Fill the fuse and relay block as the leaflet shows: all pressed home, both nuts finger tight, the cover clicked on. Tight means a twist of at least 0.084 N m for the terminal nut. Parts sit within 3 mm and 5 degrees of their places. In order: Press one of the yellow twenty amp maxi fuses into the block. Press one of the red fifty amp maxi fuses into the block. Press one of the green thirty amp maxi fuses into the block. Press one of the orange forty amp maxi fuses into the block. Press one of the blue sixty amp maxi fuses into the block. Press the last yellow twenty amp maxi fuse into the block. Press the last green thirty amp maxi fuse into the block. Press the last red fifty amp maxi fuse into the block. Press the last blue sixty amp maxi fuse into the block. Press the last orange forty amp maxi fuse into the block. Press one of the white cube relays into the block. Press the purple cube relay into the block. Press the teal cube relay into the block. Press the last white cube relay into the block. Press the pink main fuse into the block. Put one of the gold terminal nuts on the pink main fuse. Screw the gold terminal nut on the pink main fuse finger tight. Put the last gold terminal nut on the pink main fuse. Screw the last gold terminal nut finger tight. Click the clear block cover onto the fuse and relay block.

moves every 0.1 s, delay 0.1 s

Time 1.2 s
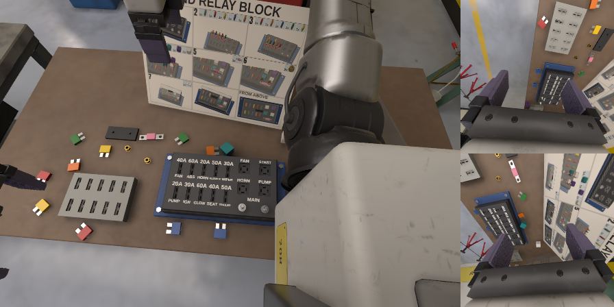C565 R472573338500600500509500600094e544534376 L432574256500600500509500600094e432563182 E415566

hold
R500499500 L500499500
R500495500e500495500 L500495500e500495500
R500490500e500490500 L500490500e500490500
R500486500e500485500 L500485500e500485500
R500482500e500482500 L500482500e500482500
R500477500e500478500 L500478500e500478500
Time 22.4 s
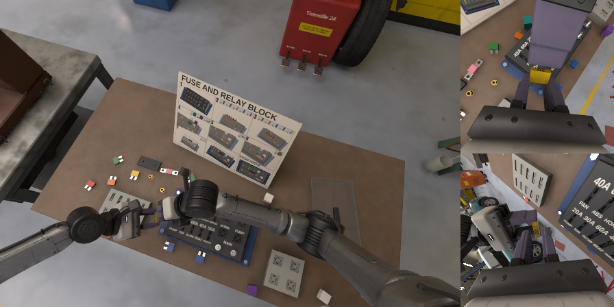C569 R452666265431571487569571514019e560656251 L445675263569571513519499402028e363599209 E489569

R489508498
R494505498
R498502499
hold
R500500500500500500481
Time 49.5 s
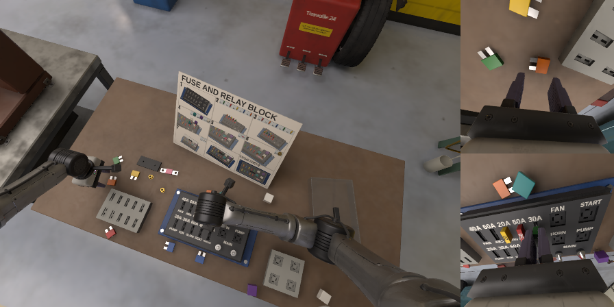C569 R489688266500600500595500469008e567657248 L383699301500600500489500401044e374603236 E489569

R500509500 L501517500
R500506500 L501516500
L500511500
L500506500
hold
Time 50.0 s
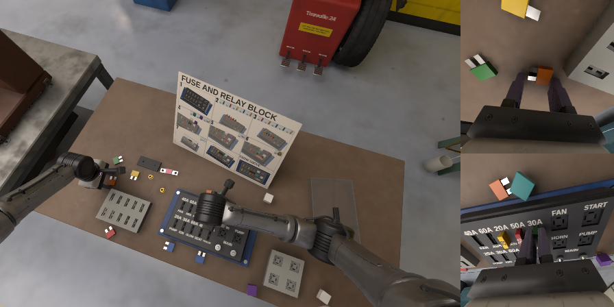C569 R489691266500600499595499468008e567657248 L384707301500600500489500401044e378608238 E489569

hold
R500505500 L499500499500500500460
R500508500 L499500499500500500460
R500510500 L499500500500500500460
R500510500 L500500500
R500508499 L500500500500500500463
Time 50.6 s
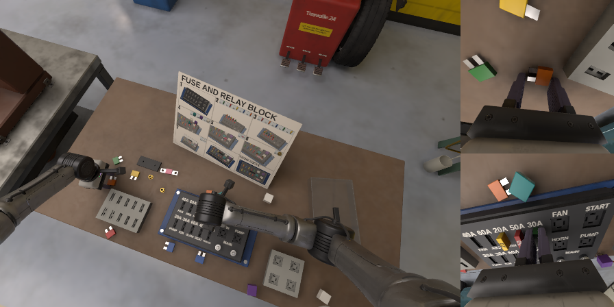C569 R489692266500600499595499468008e567657247 L383707301500600500489500401034e378608238 E489569

hold
hold
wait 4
R500504500
R500500500
R500499500
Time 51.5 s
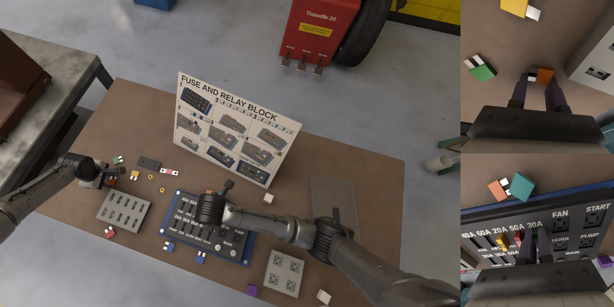C569 R489692266501600500595499468008e567657247 L384707301500600500489500401033e377608238 E489569

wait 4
R500498500
hold
hold
R500499500500500500514 L500493500
R500499500500500500511 L501485499500499500500
L506473496500495498500
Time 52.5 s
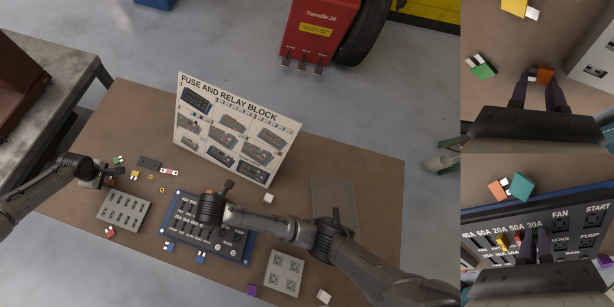C569 R489692266500600500595500468009e568657247 L384704301500600500490500401033e376606237 E489569

R500500500 L514467491500488495500e482478485
L528470482500477490500e481481479
L542478473499466485500e482487472
L551482466497459481500
L554482464494457480500
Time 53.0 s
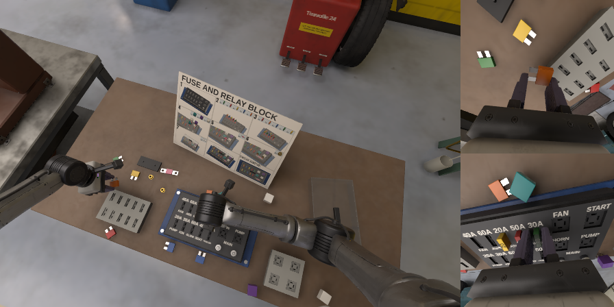C569 R489692266500600500595500468019e568657247 L397691292515599503528499404033e369599229 E489569

L554481465491457479500
R500499500 L555481465489458478500
R500493500 L555481465486459477500
R498485500500499501500 L554481465484461477500e495498480
R490477501499496506500 L552482466482463478500e496499483
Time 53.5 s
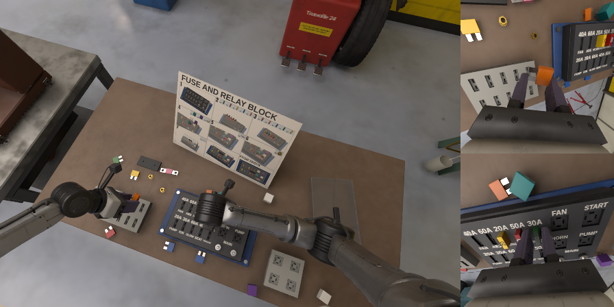C569 R489690266500600500595500468019e568657248 L425681274546588509579463451033e363598214 E489569

R479472502498492513500 L549482468481466479500e498502485
R465471504498486521500e494496511 L542485472482473481500e499504488
R453471505499481529500e493495512 L534487478485479484500
R447471506501479533500e493496510 L523491486489486489500
R449471505502481534500 L514495491493491493500
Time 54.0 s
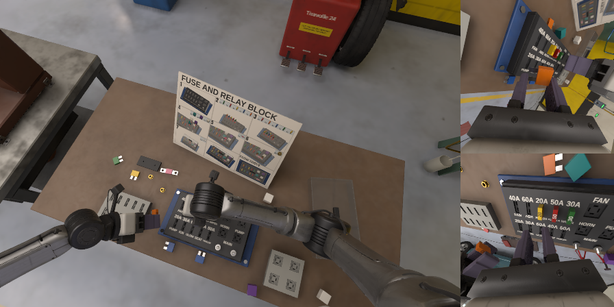C569 R470674268462592493592538494019e564655253 L447673260568572514572431509033e362599207 E489569

R456474505503484530500 L506498495496496496500
R464479505504488524500
R475485503504492517500 L500500500500500500500
R485491502502495511500
R494496501501498506500
